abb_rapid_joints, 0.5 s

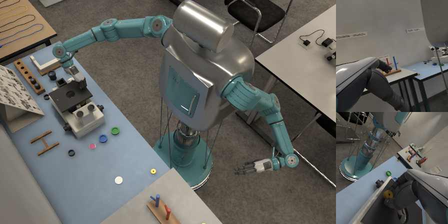R joints 43 57 -41 52 103 -92 -112, 403 -475 179, 0 0 -100, -7 100 0, 10, tips 12 30 124, 17 65 126, 6 45 69. L joints -46 4 59 82 124 -94 -88, 45 399 150, 46 -58 -67, -83 -1 -55, 96, tips 15 12 123, 21 -106 124, 4 -106 125. Torso joints 421. Base. Camera 735 543 1471, -39 -39 -84, -77 64 6
T_ROB_R: MoveAbsJ [43.3,57.4,-40.7,51.7,103.1,-91.8,-111.6], vmax, fine, tool0;
T_ROB_R: g_MoveTo 10.3;
T_ROB_R: Set_thumb [12.5,29.7,124.5];
T_ROB_R: Set_index [16.8,65.0,125.8];
T_ROB_R: Set_middle [6.5,44.8,69.0];
T_ROB_L: MoveAbsJ [-46.4,4.0,59.0,82.0,123.5,-93.8,-87.7], vmax, fine, tool0;
T_ROB_L: g_MoveTo 96.0;
T_ROB_L: Set_thumb [15.2,12.0,123.1];
T_ROB_L: Set_index [21.2,-105.7,124.2];
T_ROB_L: Set_middle [4.1,-106.2,125.3];
Set_torso [421.4];
Set_base [0.0,0.0,0.0];

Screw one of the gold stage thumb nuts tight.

T_ROB_R: MoveAbsJ [43.3,57.5,-40.7,51.8,103.1,-91.8,-111.6], vmax, fine, tool0;
T_ROB_R: g_MoveTo 16.7;
T_ROB_R: Set_thumb [6.3,26.0,124.5];
T_ROB_R: Set_index [23.0,68.5,125.9];
T_ROB_R: Set_middle [6.5,44.8,68.7];
